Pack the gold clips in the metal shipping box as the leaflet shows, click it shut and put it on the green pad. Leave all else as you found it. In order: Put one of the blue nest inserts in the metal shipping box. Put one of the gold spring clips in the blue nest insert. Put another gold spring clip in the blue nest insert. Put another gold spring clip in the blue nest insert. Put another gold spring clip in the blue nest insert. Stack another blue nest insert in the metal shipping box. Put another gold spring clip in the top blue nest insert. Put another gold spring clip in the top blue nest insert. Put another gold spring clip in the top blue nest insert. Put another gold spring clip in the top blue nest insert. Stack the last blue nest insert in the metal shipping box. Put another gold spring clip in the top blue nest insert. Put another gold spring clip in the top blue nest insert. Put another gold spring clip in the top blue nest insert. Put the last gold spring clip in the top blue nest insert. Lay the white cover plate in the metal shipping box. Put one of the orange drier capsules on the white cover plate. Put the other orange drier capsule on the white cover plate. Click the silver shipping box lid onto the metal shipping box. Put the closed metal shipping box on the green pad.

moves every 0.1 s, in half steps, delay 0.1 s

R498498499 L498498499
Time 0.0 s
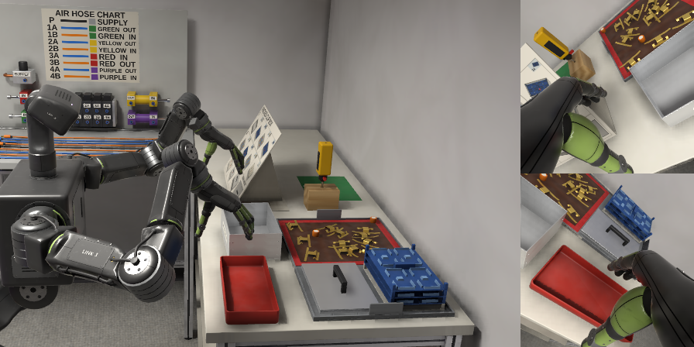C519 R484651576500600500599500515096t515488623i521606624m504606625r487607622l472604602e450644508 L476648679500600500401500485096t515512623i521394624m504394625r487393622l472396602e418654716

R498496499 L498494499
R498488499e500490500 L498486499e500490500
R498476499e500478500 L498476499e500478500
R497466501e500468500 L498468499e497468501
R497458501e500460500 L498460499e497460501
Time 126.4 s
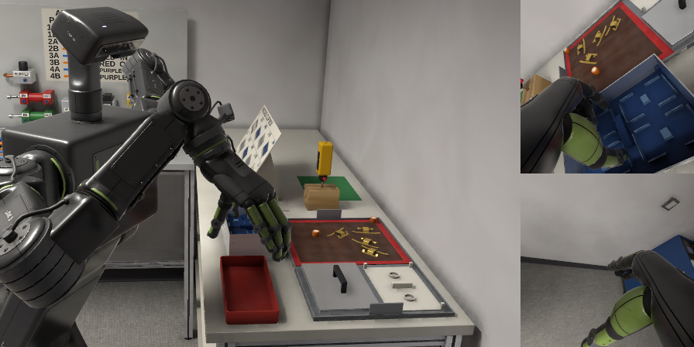C519 R499598456500600500591500459096t515488623i521606624m504606625r487607622l472604602e434591417 L501662640499600499401499484041t516492625i515415626m506456574r490459565l478461559e422565658

L525466500r500501501
L518484500
L506494501
L499498502499500497500
hold
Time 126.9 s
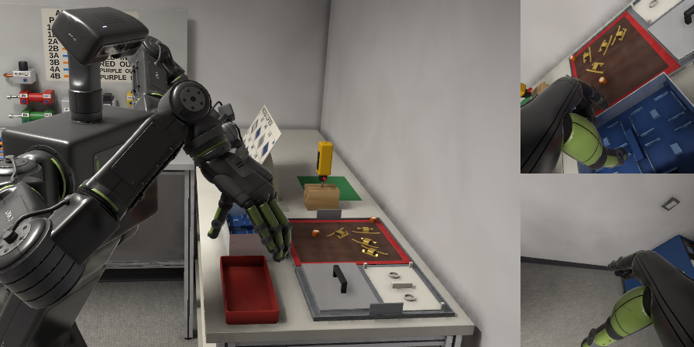C519 R499598456500600500591500459096t515488623i521606624m504606625r487607622l472604602e434591417 L505658641499600499401499484041t516492625i515415626m506456574r490460566l478461559e425561657

hold
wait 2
Li500499500
Lt499505500i499494500
Lt500512500i500487500
Lt500517499i500484499
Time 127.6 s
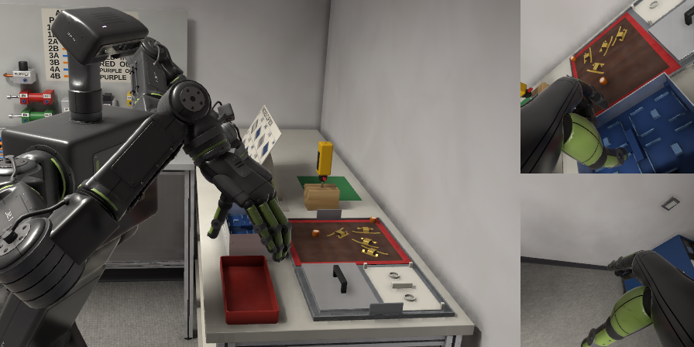C519 R499598456500600500591500459096t515488623i521606624m504606625r487607622l472604602e434591417 L504658641500600499401500484045t515494625i515411626m506456574r490460566l478461559e425561657

Lt500516498i500486498
hold
Lt500504499i500497499
hold
hold
hold
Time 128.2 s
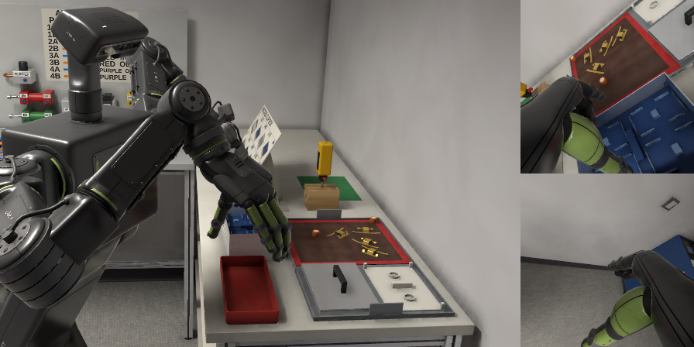C519 R499598456500600500591500459096t515488623i521606624m504606625r487607622l472604602e434591417 L504658641500600499401500484071t515512623i515394624m506456574r490460566l478461559e424561657

L539502512503504499500t500493502i500503501
L584508526505506498500t500485503i500510503m500500499r500500499l501500499
L615516536508508497500t500491501i500510501m500500501r500500501l501500501
L632518541511508497500t500491500i500512500
L639516542511508497500t500494496i500509496m500500501r500500501
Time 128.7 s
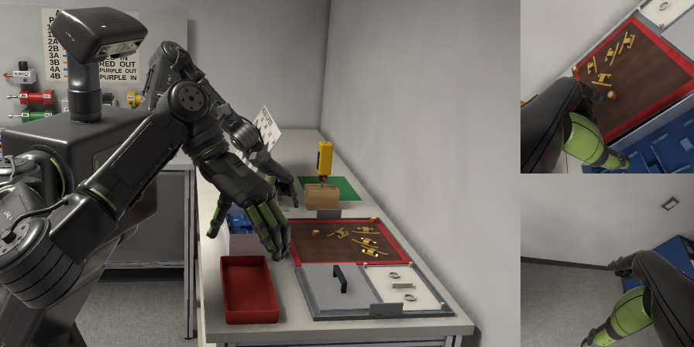C519 R499598456500600500591500459096t515488623i521606624m504606625r487607622l472604602e434591417 L528661649501600504401501490054t515500625i515407626m506457574r490460566l479461559e446565661

L639514542511508497500t500492498i500505500m500500499r500500499e606546501
L637512541510510494500t500481500i501517501m500500497r500500497l500500498e596562499
L637512541510510494500t500498498i500505493m500500499r500500499l500501500e585584497
L639510544513508493500t501495490i501508482m500500501r500500501
L636512547512508495500t501498483i501501483l500500501
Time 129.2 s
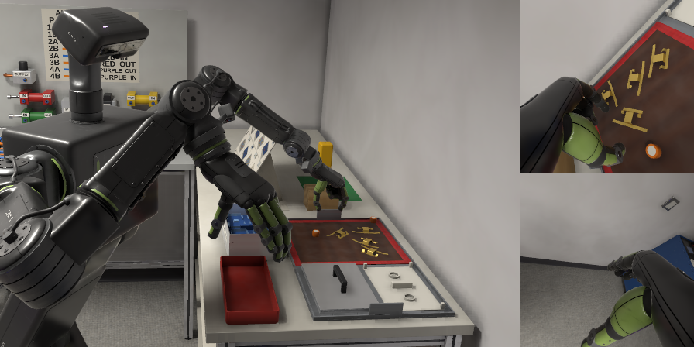C519 R499598456500600500591500459096t515488623i521606624m504606625r487607622l472604602e434591417 L567666660504599513400505498034t516488621i516421617m506457573r490460565l479461559e472585660

L620516543512506495500t500494485i501506490r500500501
L599522532509506496500t500492492i501509498
L560536518506504497500t500492498i500505500
L526548507t500496500i500505500
L507540504i500503500
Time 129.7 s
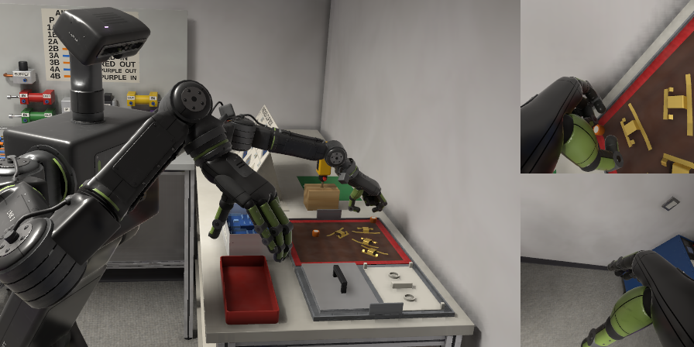C519 R499598456500600500591500459096t515488623i521606624m504606625r487607622l472604602e433591416 L589676668506598518400506503019t516477607i517430608m506456574r490460566l479461560e489612650

L499528502
L497514501t500499500
Lt500499499i500502499
L498496499t501494498i501507498m500500498r500500498l500500498
L496496498t501498499i501502499m500500499r500500499l500500499
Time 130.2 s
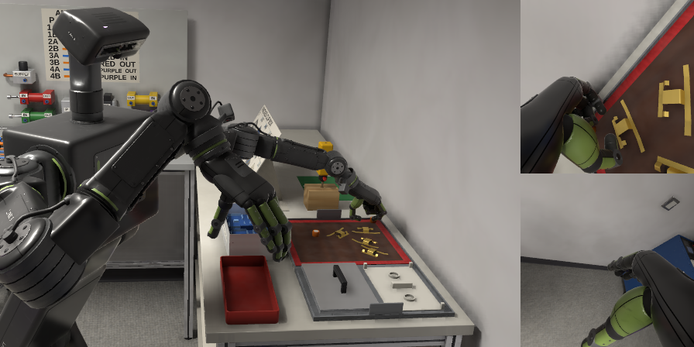C519 R499598456500600500591500459096t515488623i521606624m504606625r487607622l472604602e434591417 L590680668507598518400507503013t517474606i518436607m506456573r490460565l479461559e490615648

L496498498t501498500i500498500m500500501r499500500l500500501
L496512498503502499500i499496501m500500501r500500501l500500501
L497528496
L497532496
L496526498
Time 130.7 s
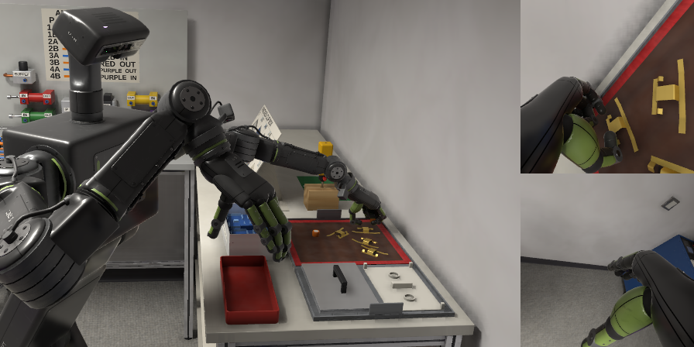C519 R499598456500600500591500459096t515488623i521606624m504606625r487607622l472604602e434591417 L590686668508598519400507504014t517473606i517432608m506457574r490460566l478461560e491617646

L496512500
hold
hold
hold
hold
hold
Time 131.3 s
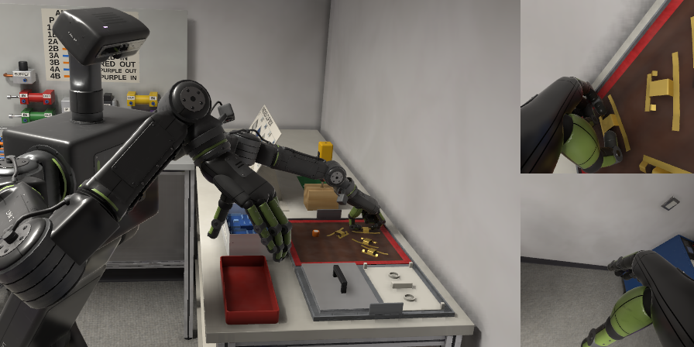C519 R499598456500600500591500459096t515488623i521606624m504606625r487607622l472604602e434591417 L589687668508598519400507504014t517473606i517432608m506457574r490460566l478461560e491619645

hold
L496494498
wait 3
L498498499
L498498499498498499500t500495500i500505500
hold
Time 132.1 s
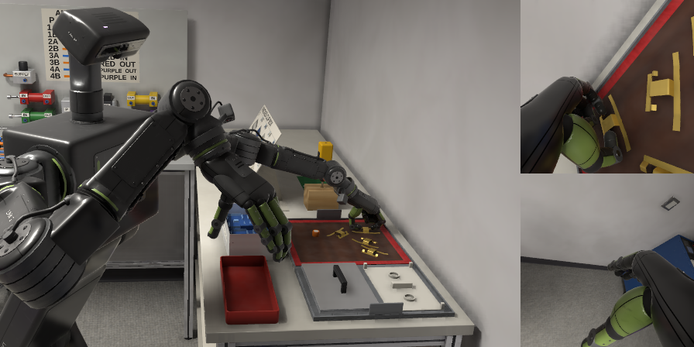C519 R499598456500600500591500459096t515488623i521606624m504606625r487607622l472604602e434591417 L590687668508598519400507503013t517473606i517433608m506457574r490460566l478461560e491619645

L496498498500500500500
Li500505500
Lt500499500i500505500
Lt500499500
Lt500501500i500501499
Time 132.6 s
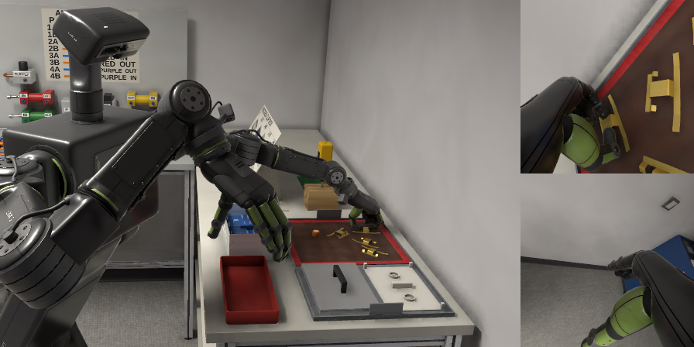C519 R499598456500600500591500459096t515488623i521606624m504606625r487607622l472604602e434591417 L589688668508598519400507503005t517469606i518440608m506457574r490460566l478461560e492619645

L496494498t500500499i500501499m500500498r500500498l501500498
Lm500500497r500500497
L497492501t501498499i501503499m500500497l501500497
L497488501m500500497r500500497
L496472498m500500497r500499498l500500498
L493458496500498500500l500499498
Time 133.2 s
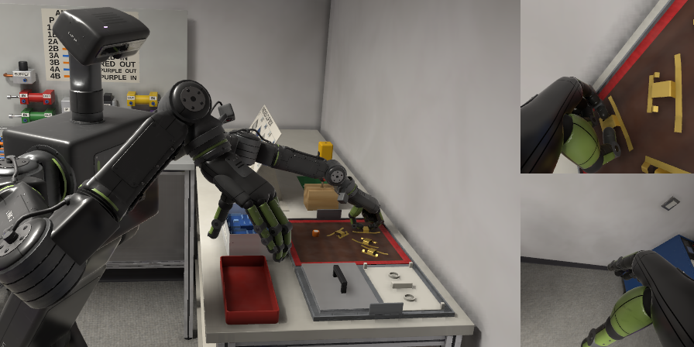C519 R499598456500600500591500459096t515488623i521606624m504606625r487607622l472604602e434591417 L590685668508598519400507503004t518468606i519441608m506457570r490460562l479461556e491617646

L472454490494486503500t499499500r500499499
L448458479486472504500
L435460473485464503500i500503499
L428466469482458504500
L421472465482454504500
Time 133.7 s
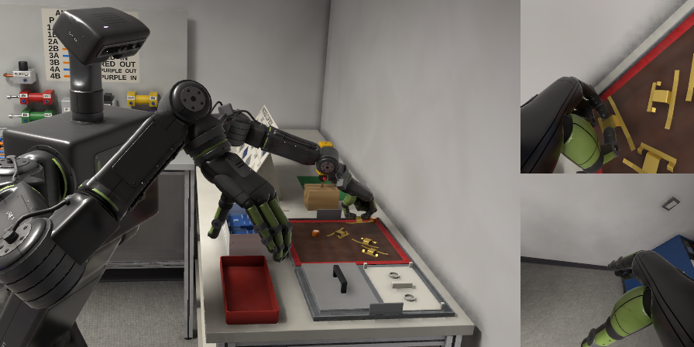C519 R499598456500600500591500459096t515488623i521606624m504606625r487607622l472604602e433591417 L576674663501600509403503477004t518468607i518441608m506457568r490459561l479460555e480600657

L417476465482450504500
L406476459482444504500
L393474455481436501500e460434511
L379472450482428500500
L371472445485422499500
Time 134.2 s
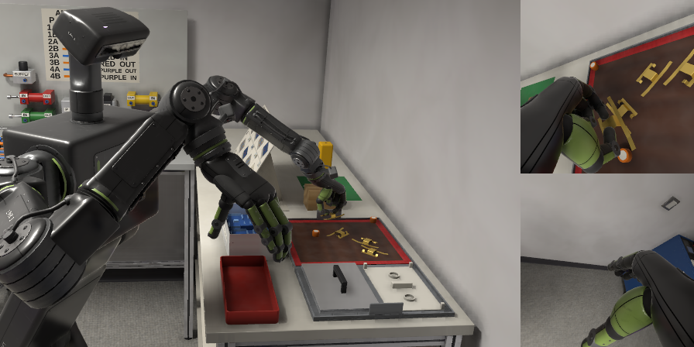C519 R499598456500600500591500459096t515488623i521606624m504606625r487607622l472604602e434591417 L549668650501600492430495428004t518468607i518441608m506457568r490459561l479460555e469580661

L364474440488418496500
L361474438491416491500
L367480439497418489500
L375494441499424488500
L404504451501440489500
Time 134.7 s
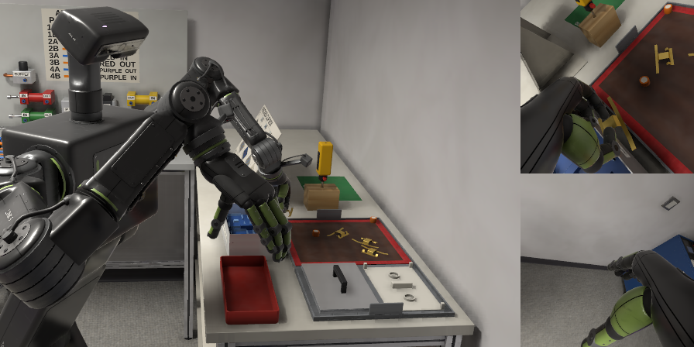C519 R499598456500600500591500459096t515488623i521606624m504606625r487607622l472604602e434591417 L517663635516598492492493401004t518468607i518441608m506457568r490459561l479460555e464575661

L454512471500468496500
L490518485500488500500
L500518491499494502500e509544505
L500516491499496502500e504550505
L499516488500496500500e503554506
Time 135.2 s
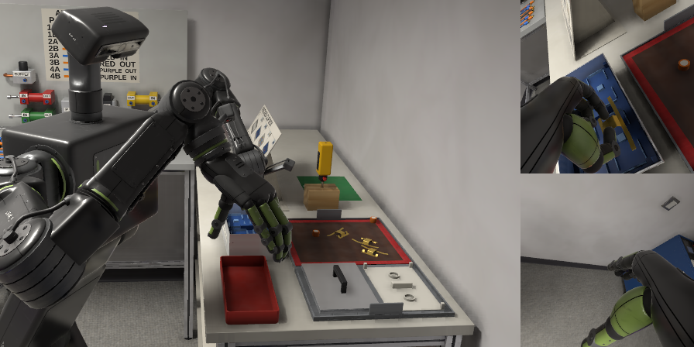C519 R499599456500600500591500459096t515488623i521606624m504606625r487607622l472604602e434591417 L509667630521598496514493401004t518468607i518441608m506457568r490459561l479460555e468585662

L499518488e508550502
L502520492e505540503
L499518497e504526502
L498510499e504516502
L496500500501500498500t499498498
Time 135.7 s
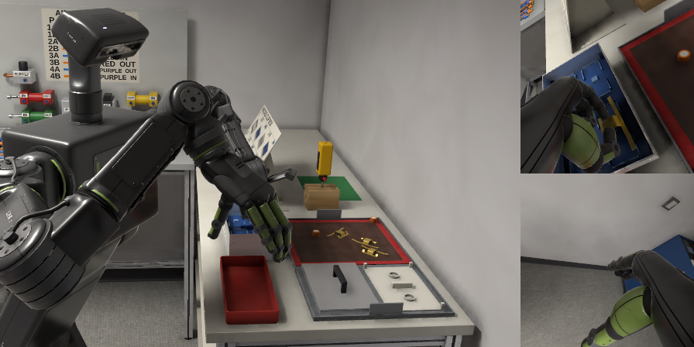C519 R499598456500600500591500459096t515488623i521606624m504606625r487607622l472604602e434591417 L509672628521598497516494401004t518468607i518441608m506457568r490459561l479460555e468594662

L496498498
hold
L496500498500502500500
L495508497500508500500
L493514496500512500500
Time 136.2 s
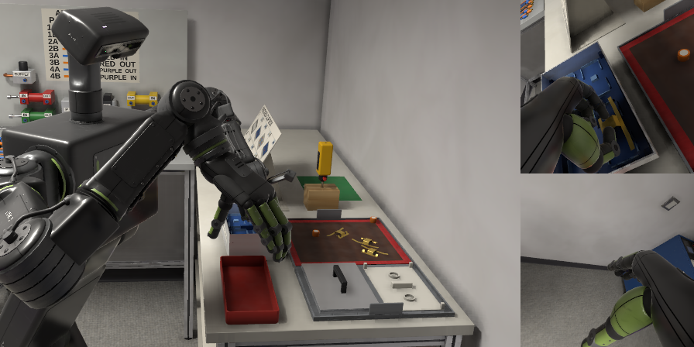C519 R499598456500600500591500459096t515488623i521606624m504606625r487607622l472604602e434591417 L509674628522598497513494401004t518467606i518441608m506457568r490459561l479460555e469594662

L493510496500510500500
L492504498499504502500
L494502499499500506500
L496500498500500513500
L498500499498502521500
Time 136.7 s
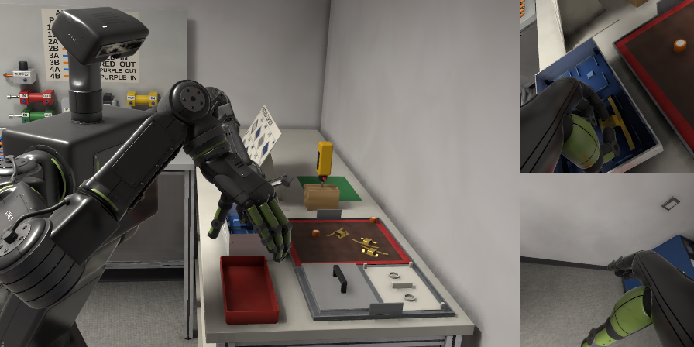C519 R499598456500600500591500459096t515488623i521606624m504606625r487607622l472604602e434591417 L508676627516599496509494401004t518467606i518441608m506457568r490459561l479460555e469594662

L502502501498502521500t499499499i500502499
L501506503501502516500t499500500i500501500
L498508504503498508500t500502500i500498500
L497506505501490503500t500504500i500496500
L497502505500486500500t500505501i500495500
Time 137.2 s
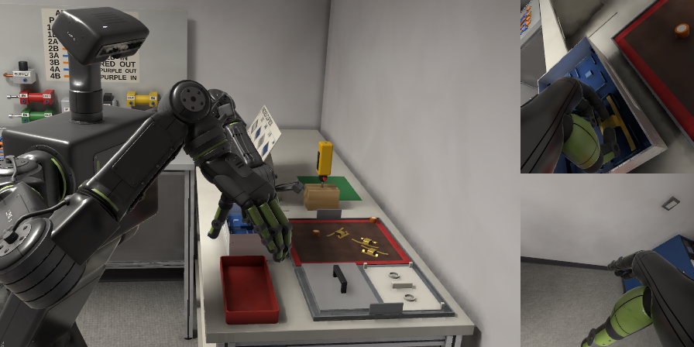C519 R499598456500600500591500459096t515488623i521606624m504606625r487607622l472604602e434591417 L508677628504600495511495401005t518469606i518440608m506457568r490459561l479460555e472595661

hold
L500498500t500502500
L500496496t500500499
L499496493t500499499i499499500
Li499498500m500500502r500500502l500500502
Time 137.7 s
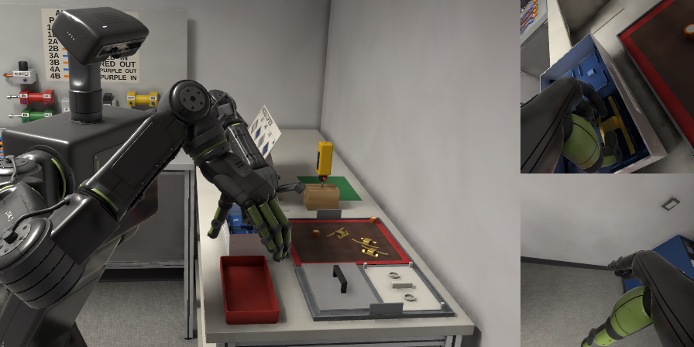C519 R499598456500600500591500459096t515488623i521606624m504606625r487607622l472604602e434591417 L508678628504600495516495401012t518473606i518436608m506457568r490459561l479460555e473596661

Lm500500504
Li500499500m500500505r500501503
Lr500500502l500500502
Lr500500502
Lm500500501r500500502
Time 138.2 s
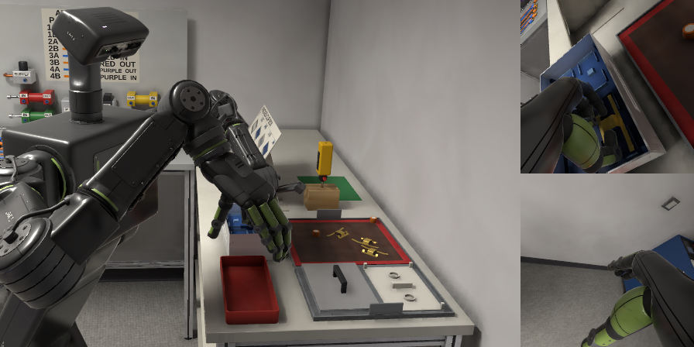C519 R499598456500600500591500459096t515488623i521606624m504606625r487607622l472604602e434591417 L508678628504600495516495401012t518472606i517434608m506457574r491460566l479460558e473596661

L497498501l500501501
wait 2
L497484501l500500501
L495464502
L490440506501500498500
L494430515499504497500t500502501i500499500
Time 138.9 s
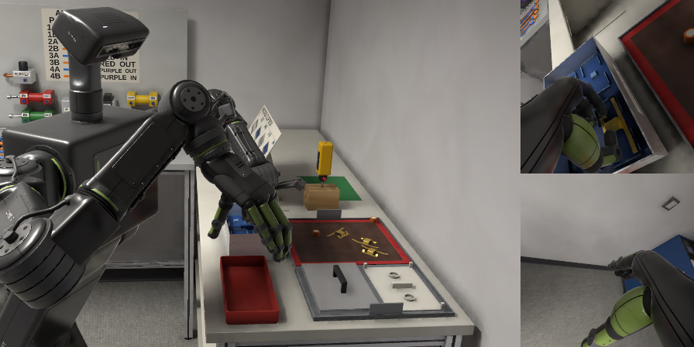C519 R499598456500600500591500459096t515488623i521606624m504606625r487607622l472604602e434591417 L508671629505600496516495401012t518472606i517434608m506457574r491460566l478461560e469594662

L537450533499520497500
L585478549498538499500
L613498555500546500500
L622506556502550501500
L623510554504550500500
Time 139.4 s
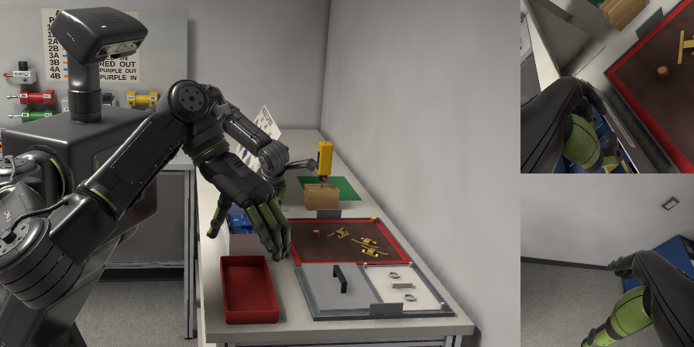C519 R499598456500600500591500459096t515488623i521606624m504606625r487607622l472604602e434591417 L526665640503600493487494401014t518474607i517433608m506457574r491460566l478461560e466592663

L622510556505550498500
L620510556508550497500
L616512555511548497500
L600518546512542495500
L579526535509532496500
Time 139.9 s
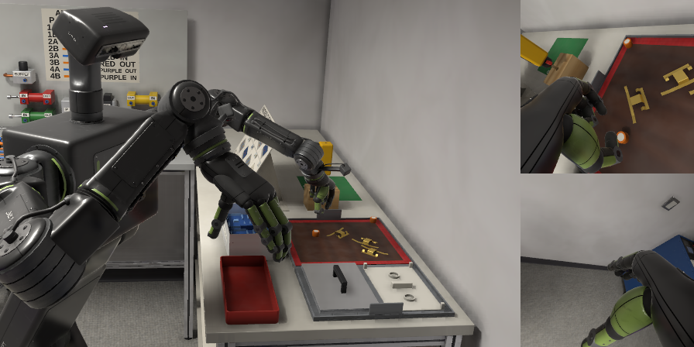C519 R499598456500600500591500459096t515488623i521606624m504606625r487607622l472604602e434591417 L559669656500600499445499417014t518474607i517433608m506457574r491460566l478461560e477596659

L544538519506518497500
L515546506
L500540500
L496526498
L496512498
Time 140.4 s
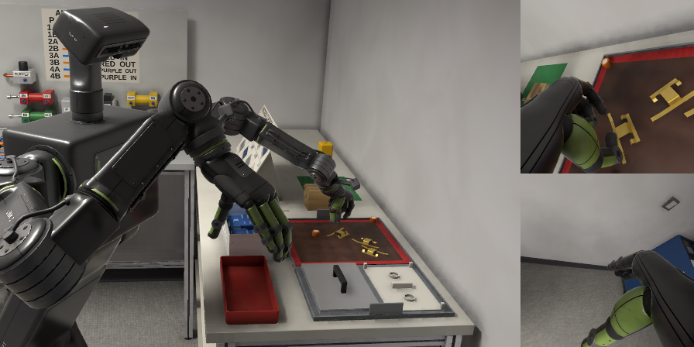C519 R499598456500600500591500459096t515488623i521606624m504606625r487607622l472604602e434591417 L568679660502600502435503424014t518474607i517433608m506457574r491460566l478461560e482599656

hold
hold
hold
L496516498500504500500
L497532496
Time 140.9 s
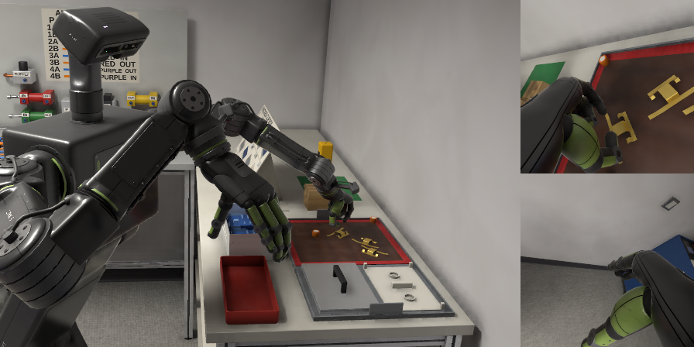C519 R499598456500600500591500459096t515488623i521606624m504606625r487607622l472604602e434591417 L568682660502600502435503424014t518474607i517433608m506457574r491460566l478461560e483600656

L497532496501502498500
L498522499501502498500
L498512499
hold
hold
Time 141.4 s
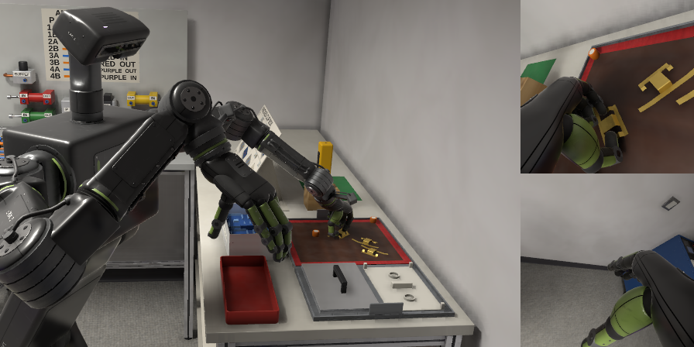C519 R499598456500600500591500459096t515488623i521606624m504606625r487607622l472604602e434591417 L568688659503600503434504425014t518474607i517433608m506457574r491460566l478461560e485602654

hold
hold
L498494499500498500500t500494500i501505500
hold
Li500505500
Li500505500
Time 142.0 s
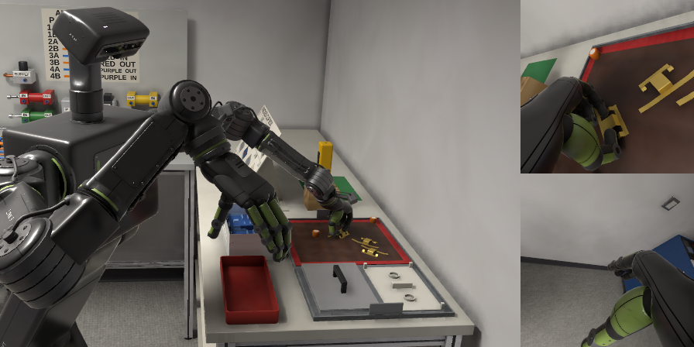C519 R499598456500600500591500459096t515488623i521606624m504606625r487607622l472604602e434591417 L568687659502600503434504425006t518468607i518438608m506457574r491460566l478461560e485602654

Li500505500
Li500501500
Lt500501498i500502498m500500499r499500499l501500499
Lt500500498m500500497r499500497l501500498
Lt500498499i500504499l501500497
L498496499i500503500m500500497r500500497
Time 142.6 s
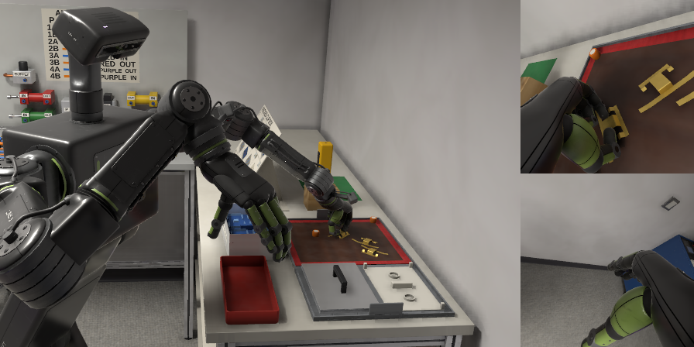C519 R499598456500600500591500459096t515488623i521606624m504606625r487607622l472604602e434591417 L568687659502600503434504425005t518469606i518441607m507457572r490460564l479460558e485602654

L498494499m500500497r500499498l500500498
L498494499r500499498l500499498
L498488499
L498474499
L492456498499504502500
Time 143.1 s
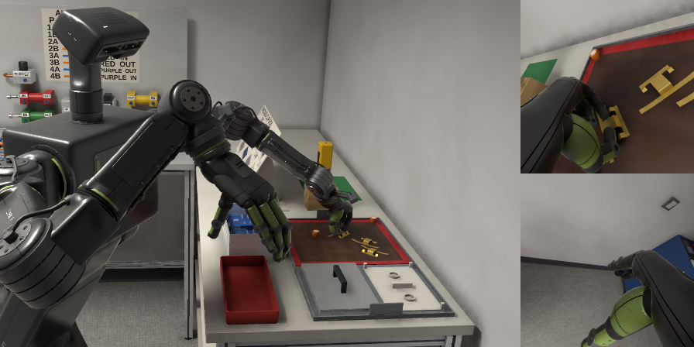C519 R499598456500600500591500459096t515488623i521606624m504606625r487607622l472604602e434591417 L568685659502600503434504425004t518468607i518441608m507457569r490459561l479460555e484601655

L467444494498524517500
L437440491497548532500
L415446489492566541500
L403458487487578543500e432478530
L399462485484586539500e432486525
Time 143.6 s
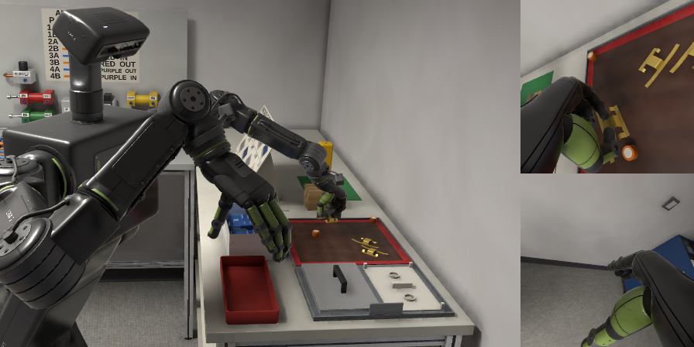C519 R499598456500600500591500459096t515488623i521606624m504606625r487607622l472604602e434591417 L550671657475597502410478463004t518468607i518441608m507457569r490459561l479460555e469593662

L397462484480588533500e433486519
L397462486478588525500e435484516
L397466486476590519500e437492512
L397468486470590514500e436498509
L395474485467590507500e440504507
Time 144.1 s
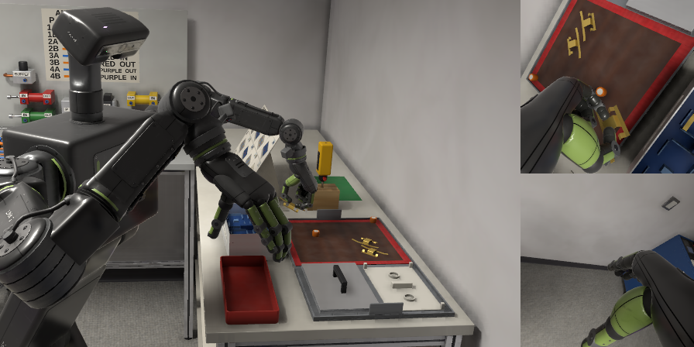C519 R499598456500600500591500459096t515488623i521606624m504606625r487607622l472604602e434591417 L525663654461591512417459538004t518468607i518441608m507457569r490459561l479460555e450590666

L394482487464588499500e435508504
L393492489463584494500e438514501
L396510492462578491500e439522500
L405526495465566488500
L428540503475542491500
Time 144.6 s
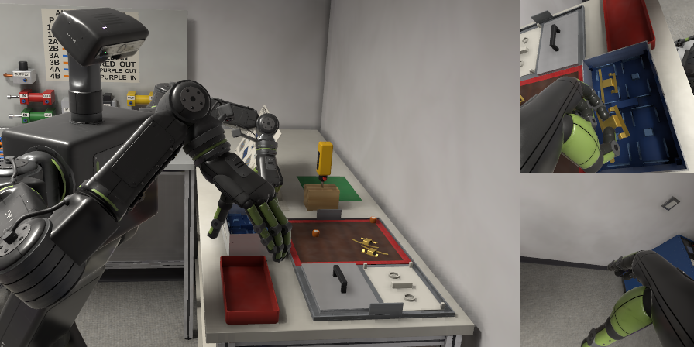C519 R499598456500600500591500459096t515488623i521606624m504606625r487607622l472604602e434590417 L495663651476597506476488596004t518468607i518441608m507457569r490459561l479460555e433594666

L453548511488520498500
L477540508496506500500
L494528503
L498514499
hold
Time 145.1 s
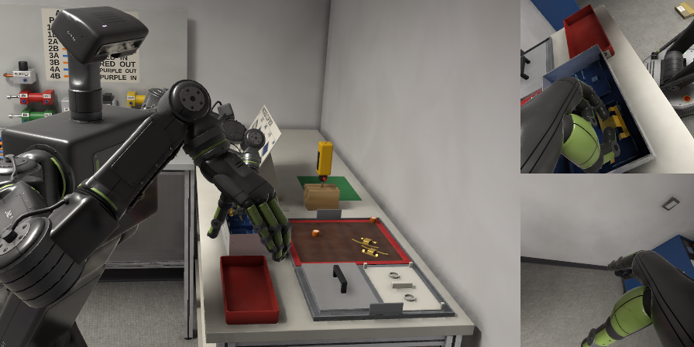C519 R499598456500600500591500459096t515488623i521606624m504606625r487607622l472604602e434591417 L489673652478598502484494599004t518468607i518441608m507457569r490459561l479460555e432597666

hold
hold
L503508499500502500500
L504518500500504500500
L505514498500504500500
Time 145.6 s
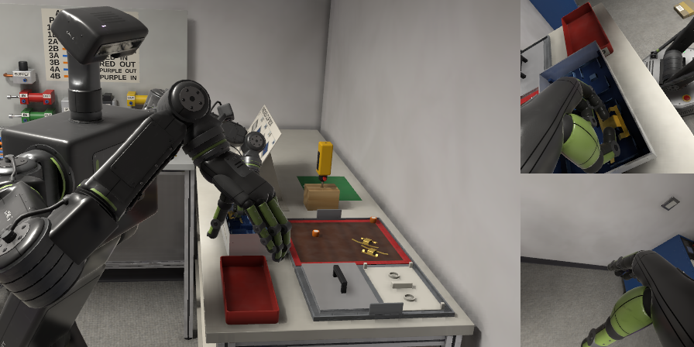C519 R499598456500600500591500459096t515488623i521606624m504606625r487607622l472604602e434591417 L490675652478598503486494599004t518468607i518441608m507457569r490459561l479460555e433598666

L503506499501502498500
L503502499502500492500
L501500498502500488500
L496498498503502481500
L495500497503502477500
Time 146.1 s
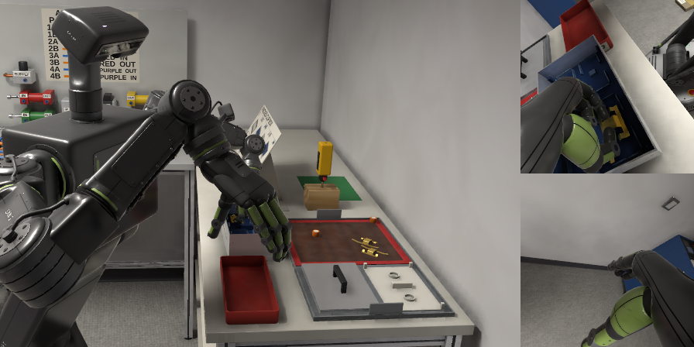C519 R499598456500600500591500459096t515488623i521606624m504606625r487607622l472604602e434591417 L491676652487599505486494599004t518468607i518441608m507457569r490459561l479460555e430598666

L493504496502502483500t501500500i500501500
L494506494500500491500t500501500i500499500
L497504494t500504501i500496500
L497502494498496499500t499506501i499494500
hold
